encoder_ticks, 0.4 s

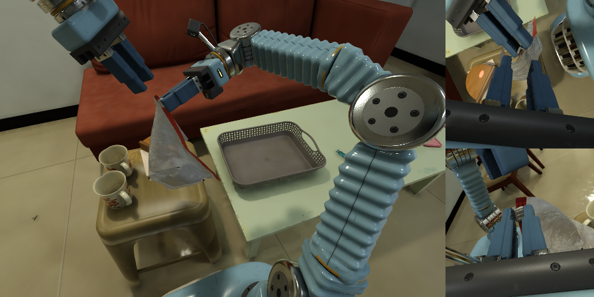R joints 25 15 38 89 45 90 108, 423 -65 828, -29 92 -27, 91 17 -38, 13. L joints -31 27 11 47 2 105 96, 432 -27 879, -7 -44 -90, -81 54 -20, 22. Torso joints 155. Camera 48 -31 1061, 65 -26 -71, -37 -93 0
2337,2220,2483,3057,2560,3069,3274,13,1692,2358,2176,2582,2072,3246,3144,22,155

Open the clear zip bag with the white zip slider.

2337,2220,2483,3057,2560,3069,3274,0,1692,2358,2176,2583,2072,3246,3144,22,155
